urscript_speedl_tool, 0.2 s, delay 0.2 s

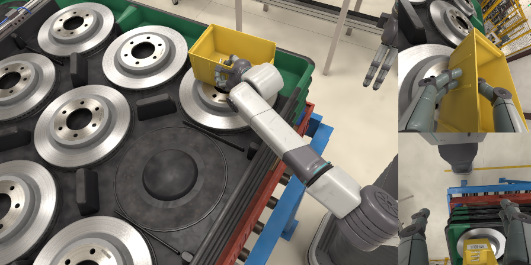R 384 644 583, 0 100 0, -55 0 -84, 126, tips 0 -75 146, 12 74 147, -12 74 147. L -18 743 695, -43 55 72, 41 -59 70, 12, tips 0 13 145, 12 -12 147, -12 -19 147. Camera 2317, -10 84 54, 99 12 0

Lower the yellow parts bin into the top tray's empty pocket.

speedl(in_tool([0.003, 0.000, 0.000, 0.00, 0.00, 0.00]), a=5) # right
rq_move(0) # right
set_thumb([0.000, 0.000, 0.000]) # right
set_index([0.000, 0.000, 0.000]) # right
set_middle([0.000, 0.000, 0.000]) # right
speedl(in_tool([-0.002, 0.002, -0.004, 0.00, 0.00, 0.00]), a=5) # left
rq_move(255) # left
set_thumb([0.000, -0.014, -0.004]) # left
set_index([0.000, 0.007, 0.000]) # left
set_middle([0.000, 0.012, -0.001]) # left
